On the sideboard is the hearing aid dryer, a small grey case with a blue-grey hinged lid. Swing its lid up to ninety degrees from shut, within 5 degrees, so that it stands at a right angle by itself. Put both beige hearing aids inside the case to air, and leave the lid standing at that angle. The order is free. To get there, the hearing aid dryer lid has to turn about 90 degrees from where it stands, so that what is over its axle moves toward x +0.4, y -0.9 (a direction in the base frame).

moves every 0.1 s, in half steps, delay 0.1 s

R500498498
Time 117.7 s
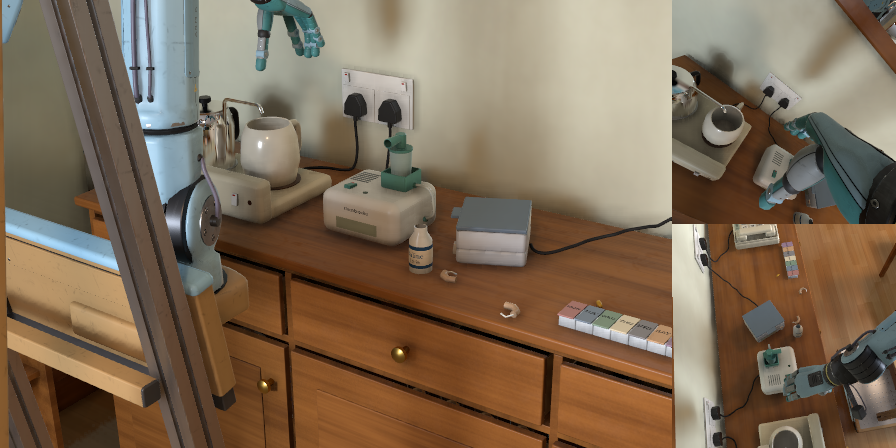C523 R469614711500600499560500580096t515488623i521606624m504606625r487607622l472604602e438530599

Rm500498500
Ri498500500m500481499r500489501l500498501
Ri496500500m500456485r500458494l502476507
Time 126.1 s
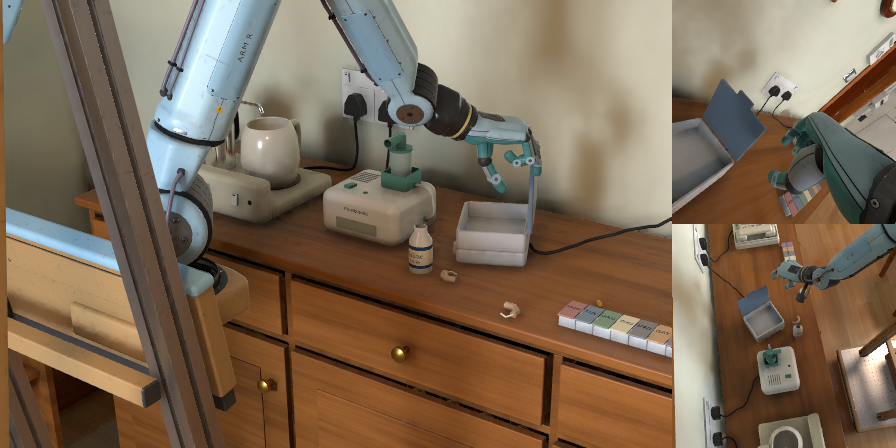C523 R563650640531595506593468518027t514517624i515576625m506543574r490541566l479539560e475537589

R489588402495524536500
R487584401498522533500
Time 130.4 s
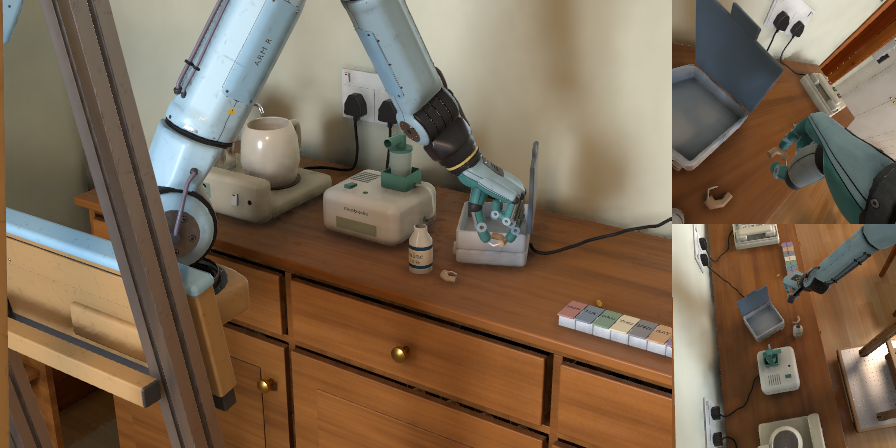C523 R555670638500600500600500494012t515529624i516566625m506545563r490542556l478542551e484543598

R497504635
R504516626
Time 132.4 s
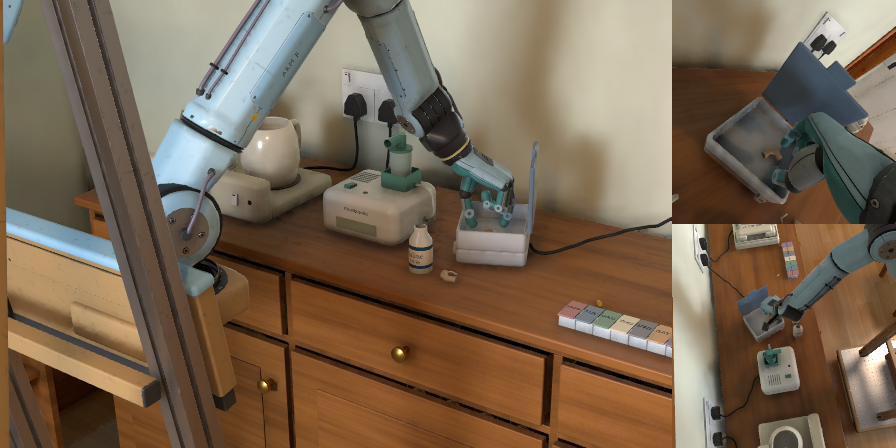C523 R555676667499600500600501497021t515521624i515573625m506543572r490540563l479540557e492552614

R428488410500478500500t500497500i500502500r500500502l500500502
R423506405498476500500m500501502
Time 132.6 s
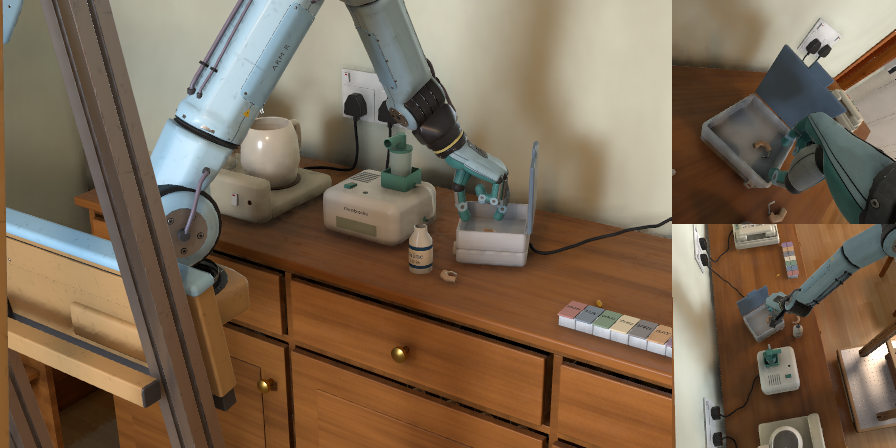C523 R551672662500600500600500501024t515520624i515575625m506543573r490540565l478539558e487547609

R428512410498478500500t500498500i500502500
R441512428500482500500
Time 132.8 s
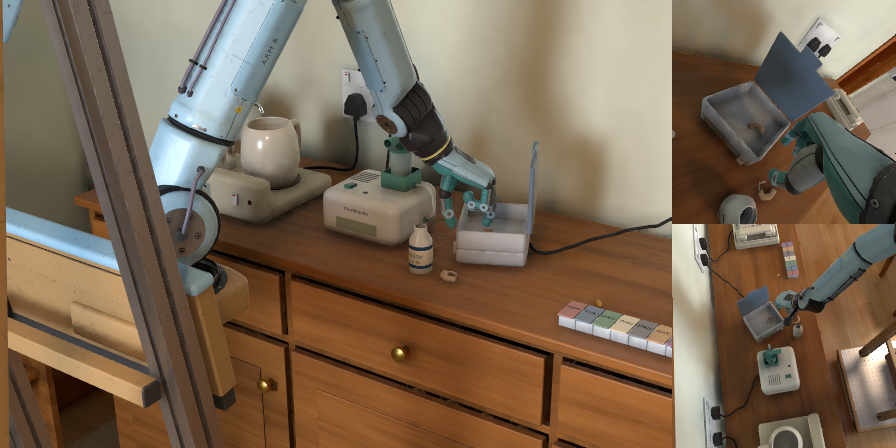C523 R545672654500600500600500509026t515518624i515575625m506543574r490540566l478539559e483543605

R457508447500488500500
R476504472
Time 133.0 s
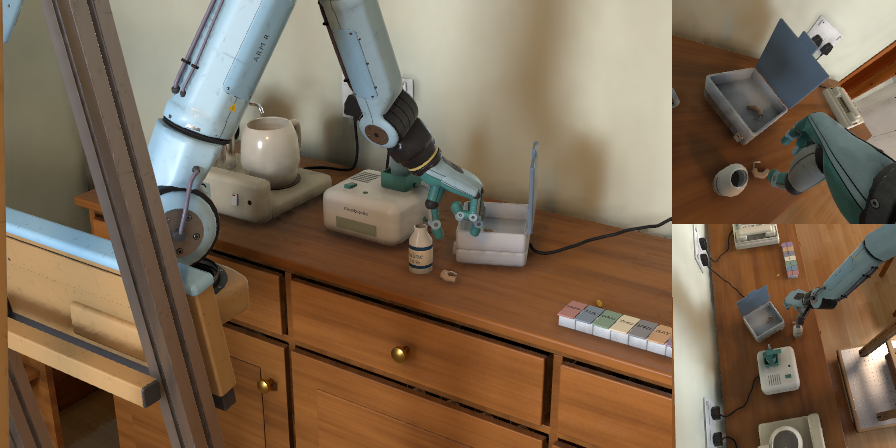C523 R539673646500600500599500514027t515518624i515577625m506544574r490540566l478539559e480541601

hold
hold
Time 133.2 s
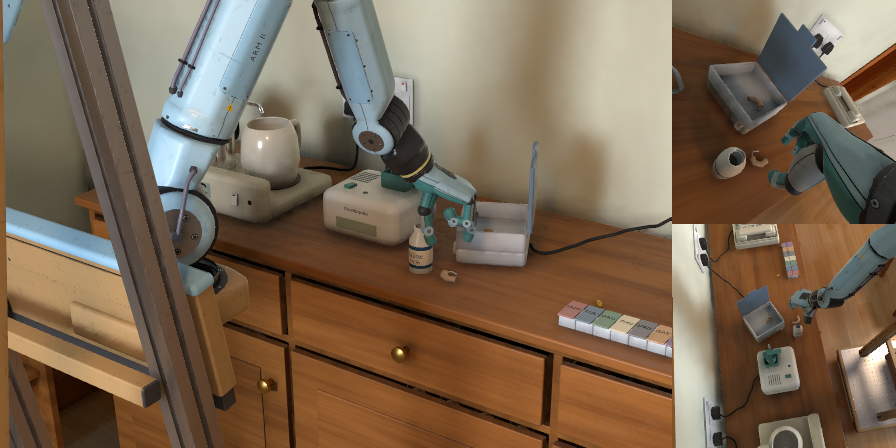C523 R536674643500600500599500517028t515517624i515577625m506544575r490540566l478539559e479540599

hold
R502524508500496500500
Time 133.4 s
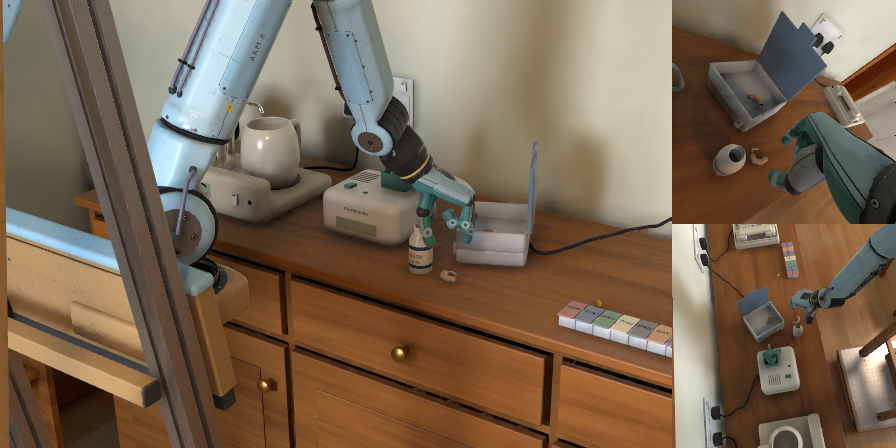C523 R536674643500600499599500517028t515517624i515577625m506544575r490540566l478539559e479540599

R505550515500494500500
R507572515
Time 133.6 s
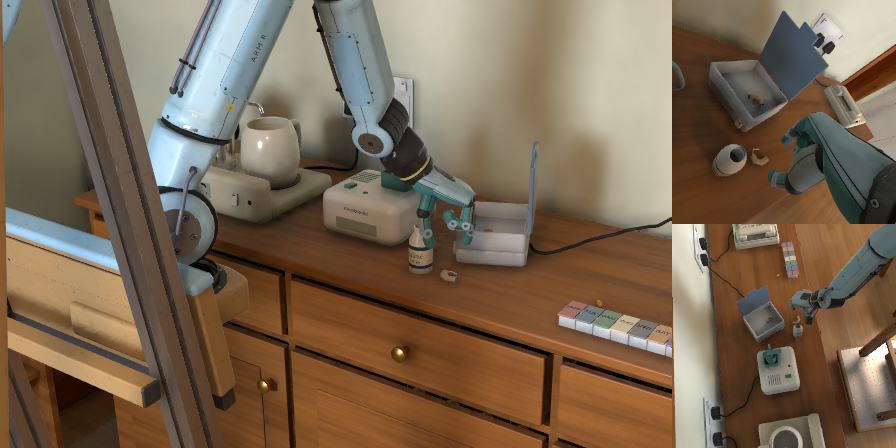C523 R536676644500600499598500518028t515517624i515577625m506544575r490540566l478539559e480541599

R504574511
R499564504
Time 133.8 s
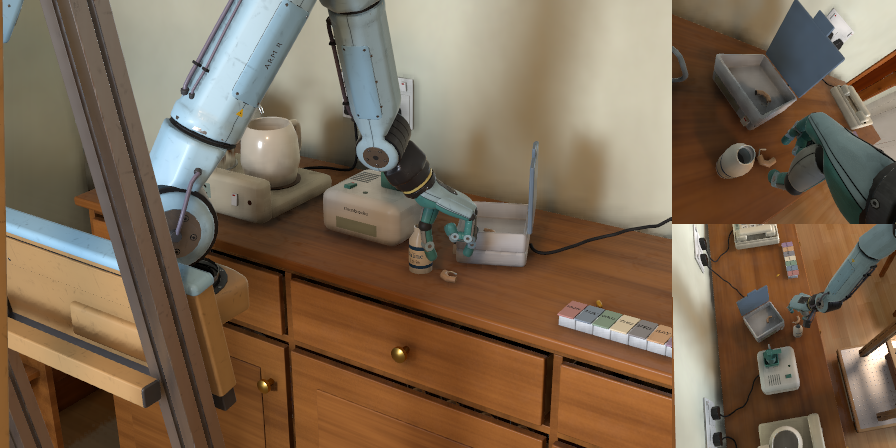C523 R537683645500600499598500520028t515517624i515577625m506544575r490540566l478539559e487545601

R496548501t500502500i500498500
R494526499t500505500i500495500
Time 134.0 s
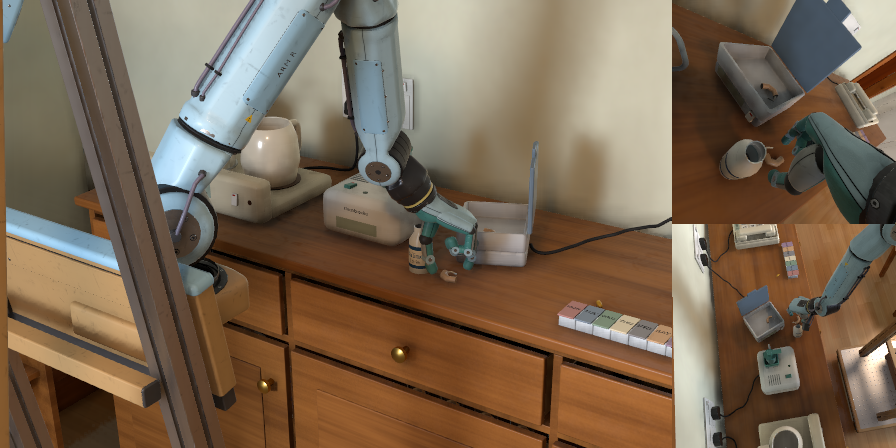C523 R537689646500600499598500520028t515517624i515577625m506544575r490540566l478539559e493549602

R496512499t500508500i500492500
Rt500510500i500490500
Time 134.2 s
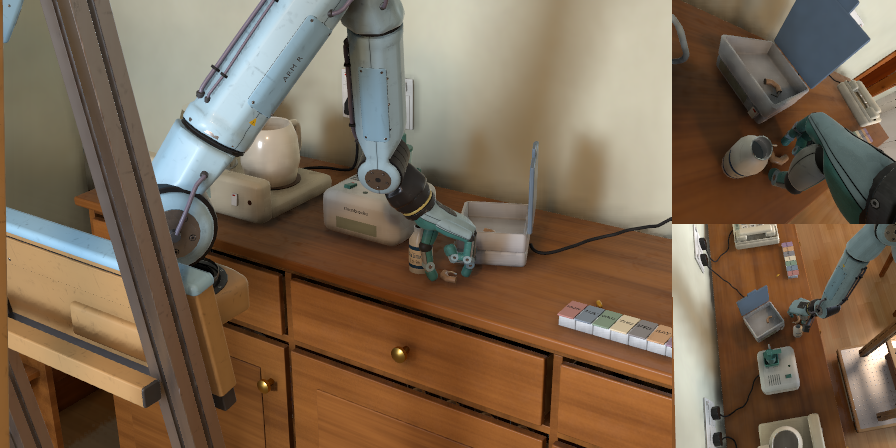C523 R537691646500600499598500520023t515521624i515574625m506544575r490540566l478539559e497552602

Rt500510500i500489500
Ri500494500
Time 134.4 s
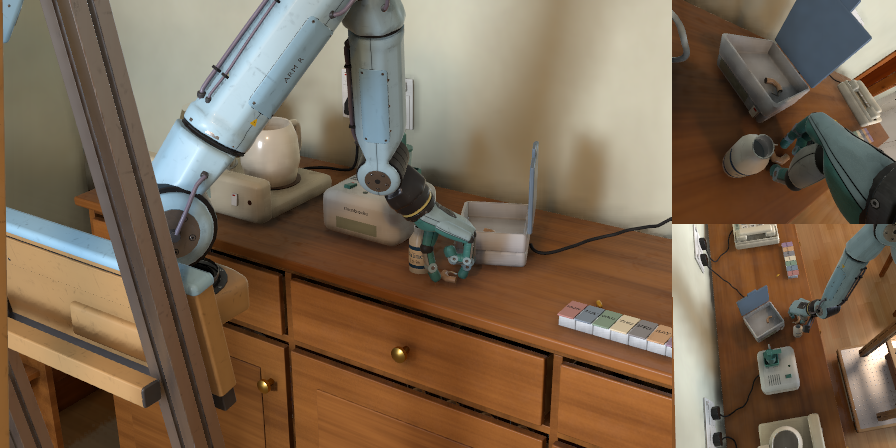C523 R537691645500600499598500520014t515527624i515568626m506544575r490540566l478539559e497552602

R498498500t501503499i501494498m500500499
R498492498t501510497i502487496m500500497r500500497l501500498
